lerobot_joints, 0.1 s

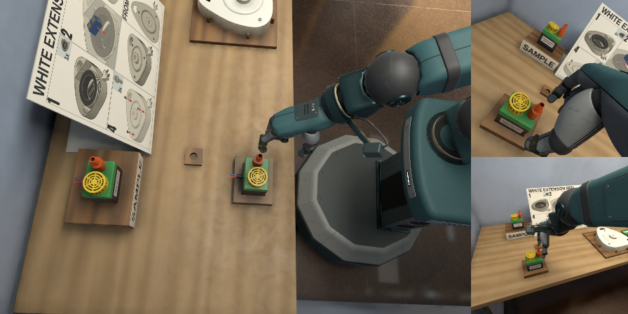R joints -14 -7 123 25 17, 494 135 156, 0 18 -98, 100 2 0, 39, tips 15 9 124, 15 84 126, 6 44 74. Torso joints 480. Camera 604 366 769, -3 -32 -95, -99 -11 7
{"j1.pos": -14.2, "j2.pos": -6.6, "j3.pos": 123.4, "j4.pos": 25.0, "j5.pos": 16.7, "grip.pos": 41, "thumb_x.pos": 14.9, "thumb_y.pos": 9.3, "thumb_z.pos": 124.4, "index_x.pos": 15.0, "index_y.pos": 83.9, "index_z.pos": 125.6, "middle_x.pos": 6.0, "middle_y.pos": 43.5, "middle_z.pos": 74.3, "t1.pos": 480.0}

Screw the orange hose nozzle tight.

{"done": true}
